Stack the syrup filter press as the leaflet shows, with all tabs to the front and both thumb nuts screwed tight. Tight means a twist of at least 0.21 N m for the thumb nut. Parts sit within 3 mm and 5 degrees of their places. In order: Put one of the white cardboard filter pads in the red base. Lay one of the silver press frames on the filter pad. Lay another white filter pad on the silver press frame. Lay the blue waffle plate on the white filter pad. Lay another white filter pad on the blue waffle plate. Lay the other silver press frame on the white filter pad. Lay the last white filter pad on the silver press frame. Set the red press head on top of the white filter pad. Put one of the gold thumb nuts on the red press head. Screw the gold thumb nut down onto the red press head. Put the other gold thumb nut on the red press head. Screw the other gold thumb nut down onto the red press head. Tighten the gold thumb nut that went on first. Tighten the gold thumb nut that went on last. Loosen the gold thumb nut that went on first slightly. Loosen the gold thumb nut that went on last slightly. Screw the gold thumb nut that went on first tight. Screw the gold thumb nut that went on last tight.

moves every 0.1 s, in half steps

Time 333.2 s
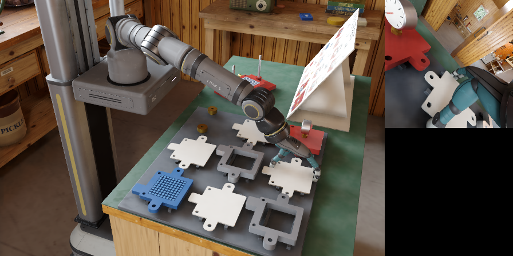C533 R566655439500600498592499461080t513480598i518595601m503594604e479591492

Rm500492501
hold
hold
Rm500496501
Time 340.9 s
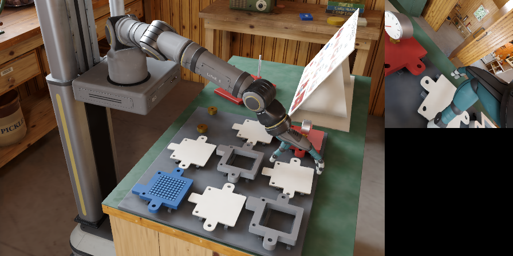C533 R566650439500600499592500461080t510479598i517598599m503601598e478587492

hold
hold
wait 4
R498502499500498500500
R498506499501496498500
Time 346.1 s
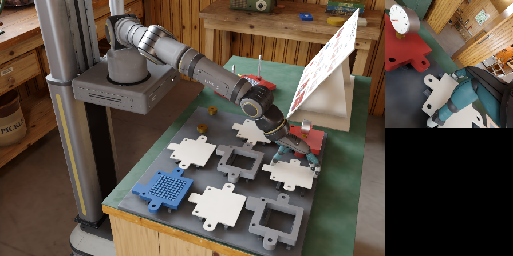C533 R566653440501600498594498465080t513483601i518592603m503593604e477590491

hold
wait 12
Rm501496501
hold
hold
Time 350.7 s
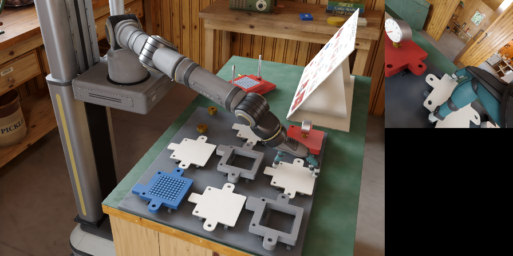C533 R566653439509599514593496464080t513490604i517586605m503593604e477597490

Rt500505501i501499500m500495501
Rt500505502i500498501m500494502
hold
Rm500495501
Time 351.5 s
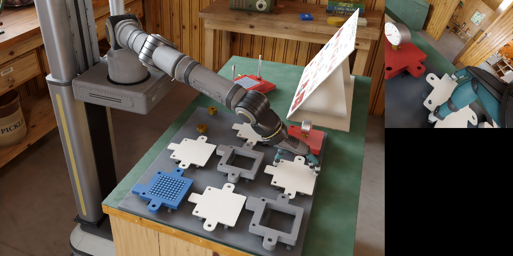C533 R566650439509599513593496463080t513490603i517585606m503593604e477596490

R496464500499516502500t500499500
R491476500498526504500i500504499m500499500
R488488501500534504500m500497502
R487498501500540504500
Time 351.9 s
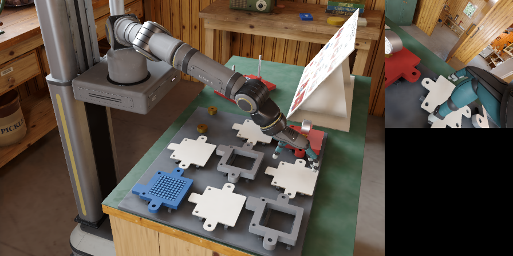C533 R565647439509599512588497452080t513489603i517586605m503592604e474587490

R487500501499544506500m500497501
R485502500498544505500
R485500500498544505500
R483500499498544505500
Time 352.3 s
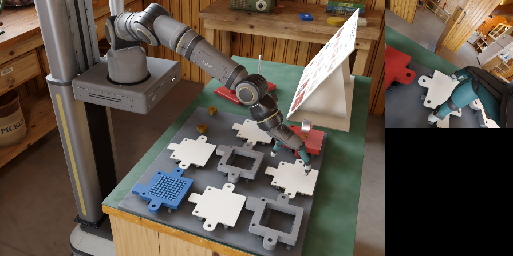C533 R562647439509599509570500429080t513489603i517588605m503589605e475577494

R486498498499544506500
R486498498499544506500
R486496498499546506500
R487496501498546505500
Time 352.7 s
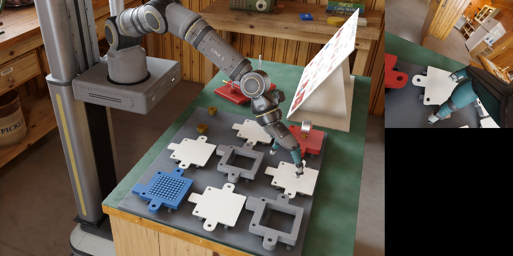C533 R559647439508600506549502413080t513489603i517588605m503589605e481571501

R487494501498546505500
R487496501498544505500
R485498500498544505500
R485498500498544505500
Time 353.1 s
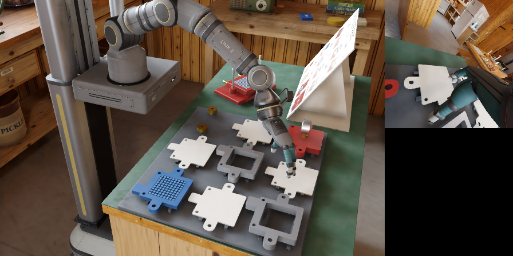C533 R557646438506600503524502403080t513489603i517588605m503589605e487570507

R485498500498544505500e522514519
R487498501498544505500
R485500500499544506500
R487500501499544506500
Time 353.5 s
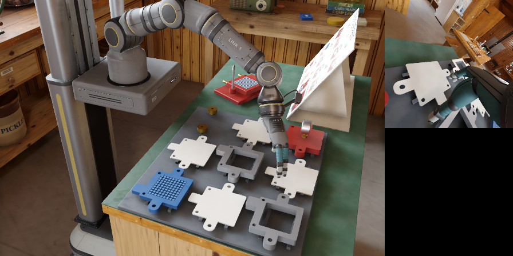C533 R554646438503600501498501400080t513489603i517588605m503589605e491572510

R487502501499544506500
R487500499498542505500
R487500501498540505500
R487498499499534506500
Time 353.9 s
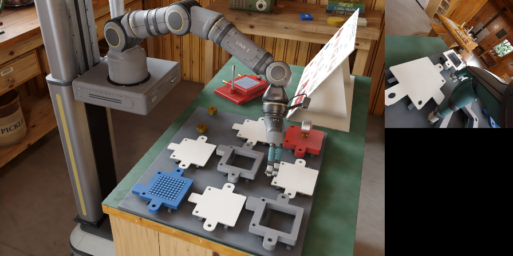C533 R552646438501600500473500404080t513489603i517588605m503589605e494578511

R491498500500530504500
R494498499499522502500
R496500500499516502500
hold
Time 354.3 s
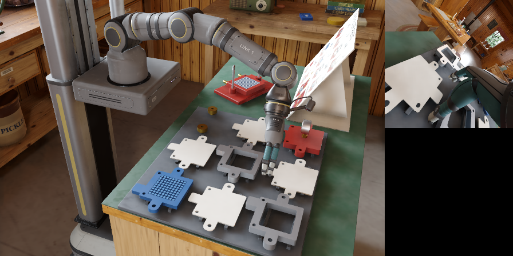C533 R550646438499600500461499408080t513489603i517588605m503589605e496583511

hold
hold
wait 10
R500502500t500505501i500494501m500495500
R500506500t500511501i500489501m500489500
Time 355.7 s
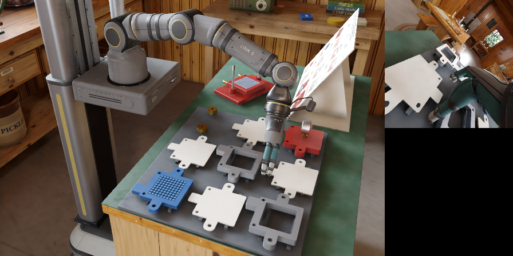C533 R550647438499600500460499408080t513492604i517584606m503587605e497584511

R500510500t500511501i500489500m500488500
R500514500t499513500m500488500
R500516500t499512500i500494499m500488500
R500518500t500512500i500490500m500489500
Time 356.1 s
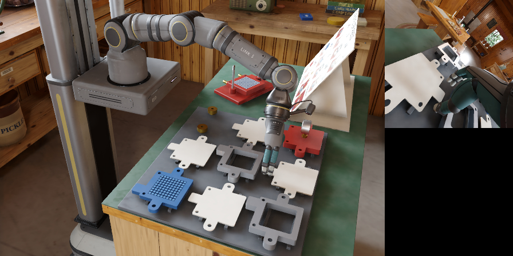C533 R550649438499600500460499408053t512507604i517573605m503572605e497585511

R501514498t500510500i500492500m500497500
R501510498t500501500i500499500m500499500
Rt500502500i500498500m500497500
R498502499t501511498i500491499m500494499
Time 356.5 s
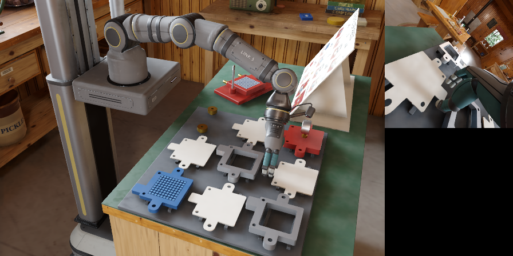C533 R551651438498600500460499408044t513512605i517569605m503569605e497587511

Rt500501500i500498500m500498500
Rt500509499i500494499m500496499
Rt500495500i500503500m500501500
Rt500496500
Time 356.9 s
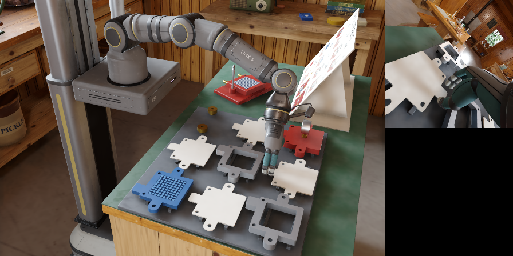C533 R550651438499600500460499408034t513517604i517563605m503564605e497587511

hold
R500500500
R500502500500502500500
R500506500
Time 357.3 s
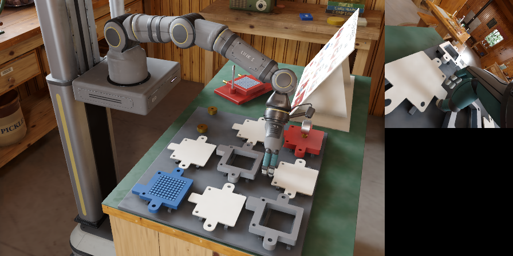C533 R551651438499600500460499408039t513513604i517565605m503566605e497587511

R500512500500504500500
R500514500500504500500
R499514502500504500500
R499510502
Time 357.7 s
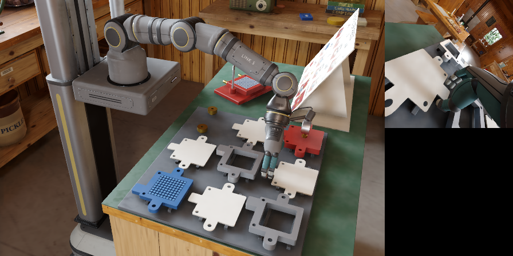C533 R551653438499600500458499409039t513513604i517565605m503566605e498589510

R499508502500502500500
hold
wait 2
R499498497t500503500i500498500m500498500
Rt500505500i500492500m500492500
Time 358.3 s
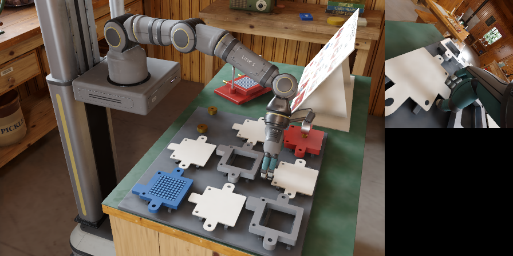C533 R551654439499600500457499410039t513513604i517565605m503566605e498590510

Ri500491500m500490500
R499500497t500504500i500496500m500496500
Rt500503500i500496500m500496500
Rt500503500
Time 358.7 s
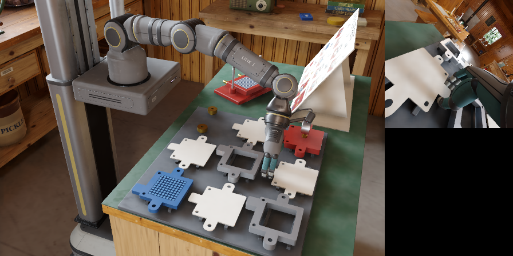C533 R550654438499600500457499410027t513518604i517558605m503558605e498591510

Rt500504500
Rt500506499i500497499
Rt501515497i500492498m500497499
Rt502521494i500488496m500494498
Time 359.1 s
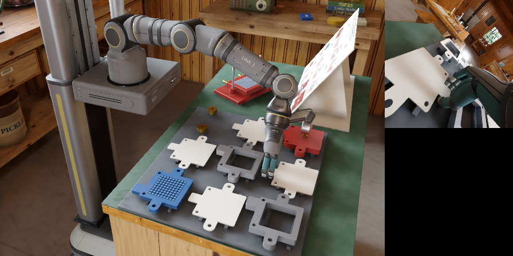C533 R550654438499600500457499410024t513520604i517556605m503557605e498591510

Ri500488496m500494497
Rt502521494i500485496m500491497
hold
Rt498486505i500510504m500504503
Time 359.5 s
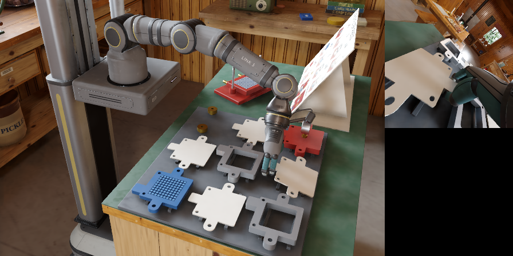C533 R550654438499600500457499410000t514537600i518546602m503550603e498591510

Rt498482506i500513504
Rt498481505i500514503m500506502
Rt499492501i500505500
Rt500498500i500499500
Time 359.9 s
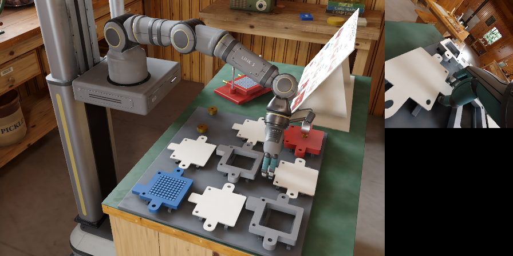C533 R550654438499600500457499410023t512521606i518559606m503555605e498591510

Rt500501499i500497499
hold
Rt501502499
Rt501502499i500499500
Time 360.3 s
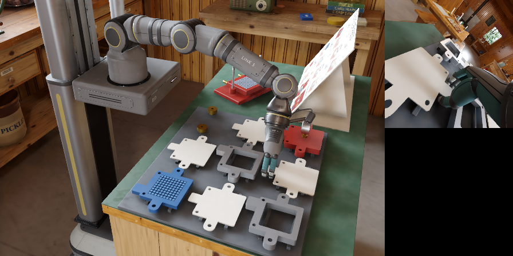C533 R550654438499600500457499410022t512521605i518556605m503555605e498591510

hold
Rt500498500i500503500m500504500
Rt500493500i500508500m500509500
hold
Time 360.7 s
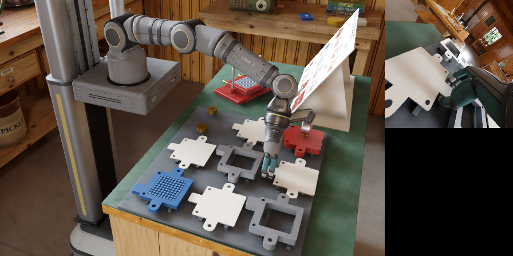C533 R550654438499600500457499410026t513520604i518559605m503559605e498591510

hold
hold
hold
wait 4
R503496499500496500500
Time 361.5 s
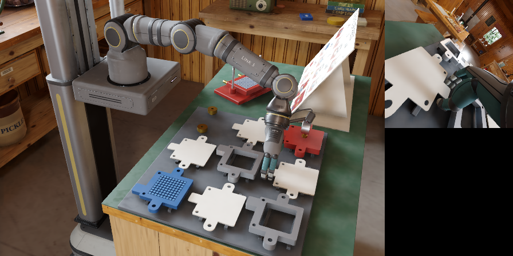C533 R550654438499600500457499410036t513515604i518564605m503564605e498591510

R503496497500492500500
R503496497500492500500
hold
R500498500
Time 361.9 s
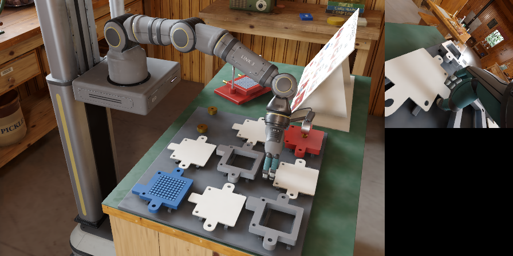C533 R551654438498600500461499408036t513515604i518564605m503564605e498590510

hold
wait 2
Rt500503500i500497500m500497500
R498498499500498500500t500505500i500495500m500495500
Ri500495500
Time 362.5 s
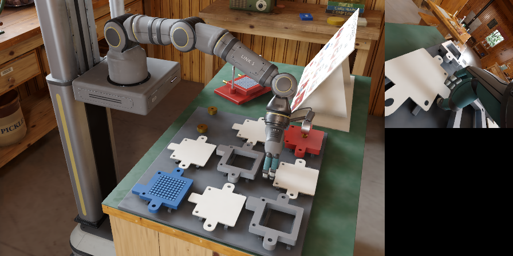C533 R551654438499600500461499408032t513517604i518562605m503562605e497589510

Rt500504500i500495500m500495500
Rt500503500i500495500m500495500
Rt500500501i500495500m500495500
Ri500499500m501500500
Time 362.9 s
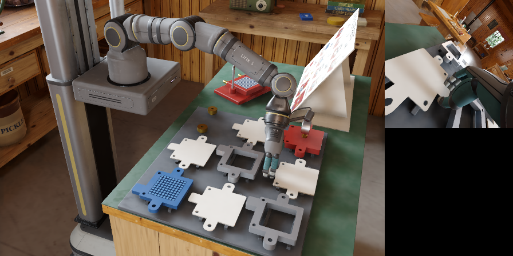C533 R551654438498600500462499408025t513519604i518558606m503558605e497589510

Rt500505499i500498499m500500499
Rt501509498i500497499
Rt500510498i500495499m500497499
Rt500507499
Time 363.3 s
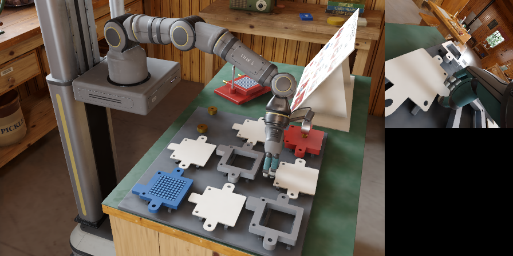C533 R551654438499600500462499408024t513520604i518557606m503558605e497589510

Ri500494499m500496500
hold
Rt501508498
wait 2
R501496498
R501494498
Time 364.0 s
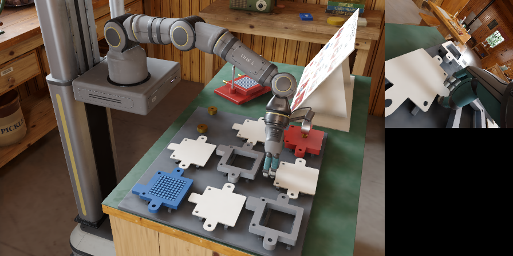C533 R551653438499600500462499408024t513520604i518556606m503557606e497589510

R501492498
R500494500
R500494500
hold
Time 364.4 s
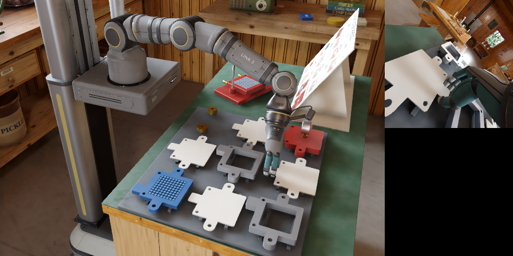C533 R551652438499600500462499408024t513520604i518556606m503557606e497589510

hold
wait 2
Rt501511497i499493498m500496498
Rt501514496i499491497m500495498
hold
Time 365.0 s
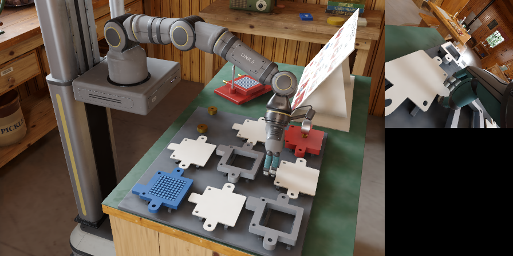C533 R551652438498600500462499408023t513520604i518556606m503557605e497589510

Rt501515497
hold
hold
hold
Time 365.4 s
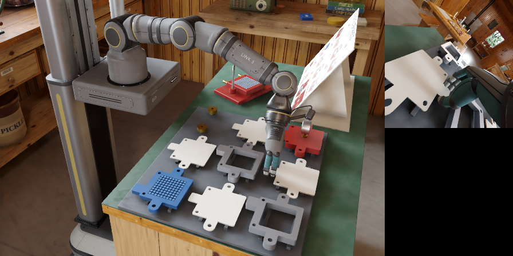C533 R551652438498600500462499408023t513521605i518556605m503556605e497589510

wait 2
R498496499
R498492499
R498490499
R500490500
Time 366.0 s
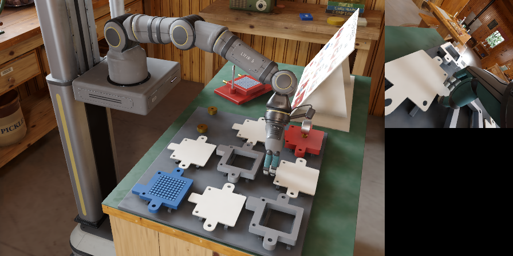C533 R551651437499600500462499408023t513521605i518556605m503556605e497588510

hold
R500496500
hold
hold
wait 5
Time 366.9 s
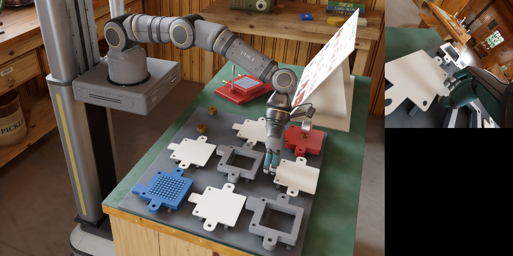C533 R551651437498600500462499408023t513521605i518556605m503556605e497587510

R497492501
R497484501
R496474500499500497500
R495468502
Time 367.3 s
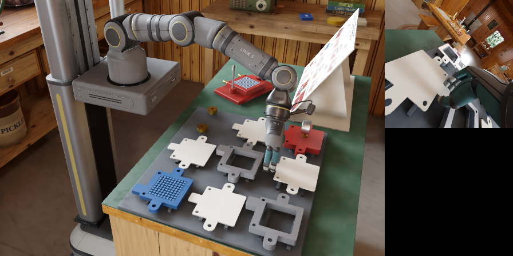C533 R551648438499600500462499408023t513521605i518556605m503556605e497585511

R492458503500500496500
R490448507500500496500
R487438510498502495500
R484434517498502495500t500515496m501495499
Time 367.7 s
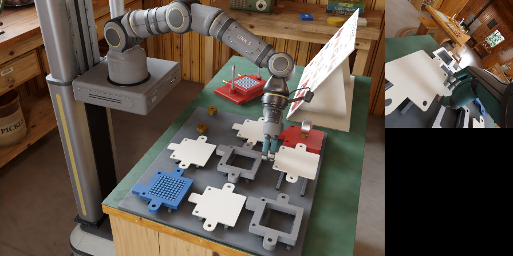C533 R549639439502600499461500408023t513521605i518556605m503556605e495577512

R478434536498504495500
R473440556499506497500
R470454574501506498500
R467468586500508500500
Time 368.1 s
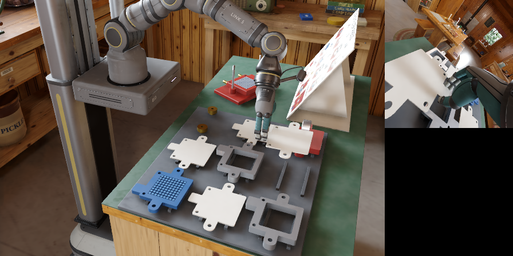C533 R545630447504600498459500409023t512521605i518556605m504557606e490563519

R467482590500508500500
R465490594500510500500
R466494592502510501500e466450542
R465492594502510501500
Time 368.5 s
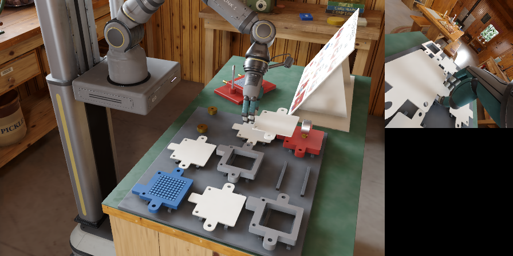C533 R539628464505600497454500411023t512521605i518556605m504557606e485552528

R466492592502510501500
R465492594501510503500
R466492592501510503500
R468492593502510501500
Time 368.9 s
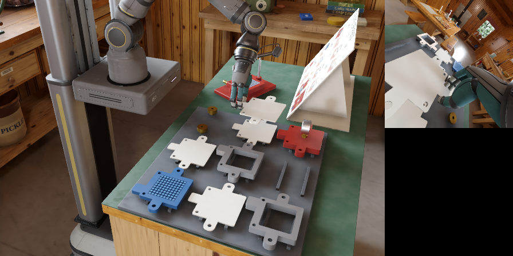C533 R533626480504600497449500414023t512521605i518556605m504557606e479546535

R468494593502508501500
R467496595502508501500
R467496595501510503500t502515496m500494498
R467496595501510503500
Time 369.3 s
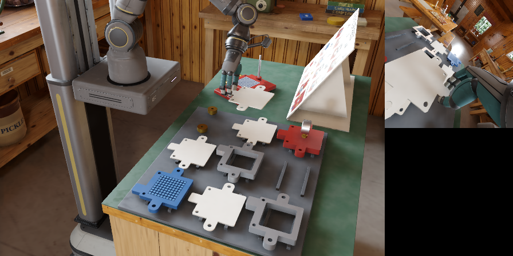C533 R528626495504600497445500416023t512521605i518556605m504557606e473541541

R469494596500510500500
R468494597500510500500
R469494596502510501500
R470496594501510503500
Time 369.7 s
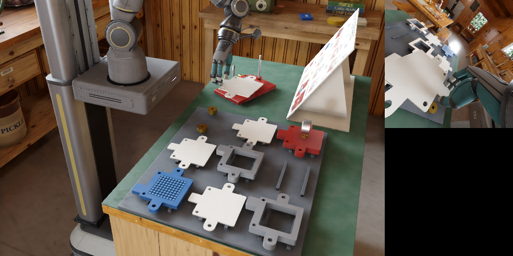C533 R523625511504600497441500420023t512521605i518556605m504557606e467539545

R469496591502508501500
R469494591502508501500
R469490591502508501500
R470488594501510503500
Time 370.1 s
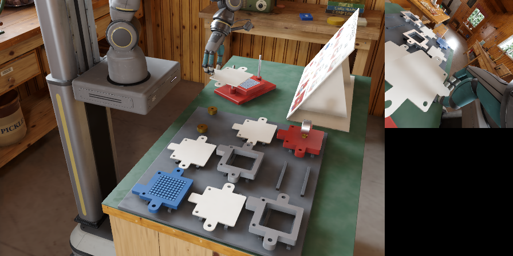C533 R517623529504600497436500423023t512521605i518556605m504557606e463537548

R472490595499510502500
R473492597500510500500
R479494598502510501500
R486496597502510501500
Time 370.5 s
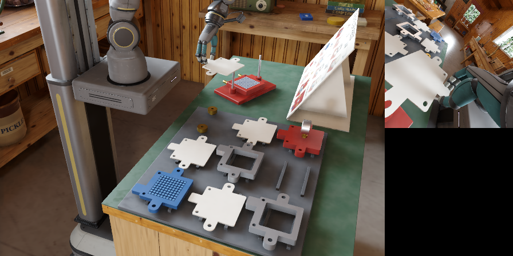C533 R512622546504600496432500427023t512521605i518556605m504557605e461537551

R504498596502510501500
R521500592502510501500
R542502584502510501500t503515496
R556504572502508501500
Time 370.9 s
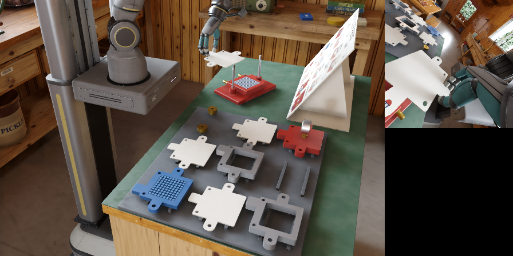C533 R516622562503600496428500431023t513521605i518556605m504557605e468539554

R561506560500508500500
R561506551500506500500
R556508542501506498500
R548508534503506499500
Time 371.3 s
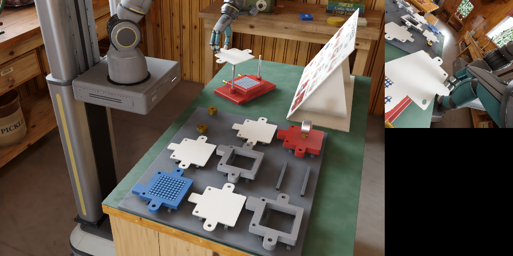C533 R526623571503600496425499434023t514521605i518556605m504556605e479546559

R538508528
R530504522
R523502517500502500500
R515502511
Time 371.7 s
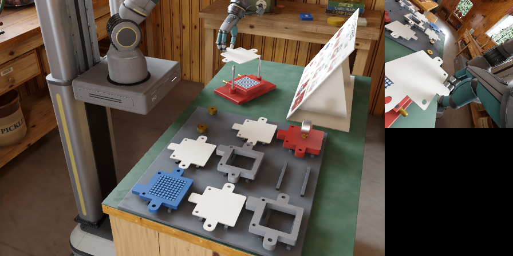C533 R532624575502600496424499435023t514521605i518556605m504556605e485550561

R508500506t500515496i500491498
R504500502501500498500
hold
hold
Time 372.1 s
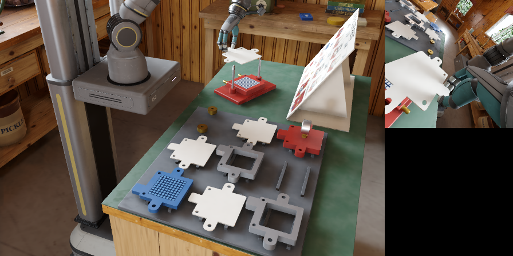C533 R532625576503600496424500435023t514521605i518556605m504556605e486551562

hold
hold
R499498497
R500498496
hold
R500498496
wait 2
R502500495
R507500490498500499500
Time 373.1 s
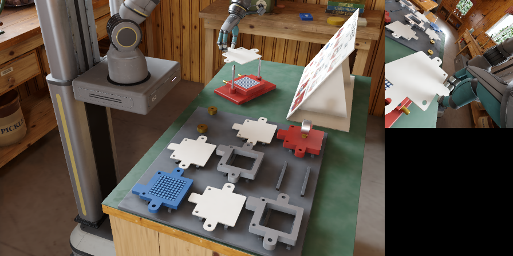C533 R532624575503600496424500435023t514521605i518556605m504556605e486551562

R514502482496500498500e503506508
R519504478495500498500
R519506478
R518506479496500498500
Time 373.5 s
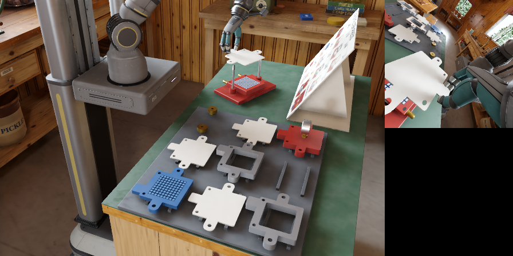C533 R535625573504600494424499435023t514521605i518556605m504556605e486552563

R515506485497500497500
R511506490
R505504493
hold
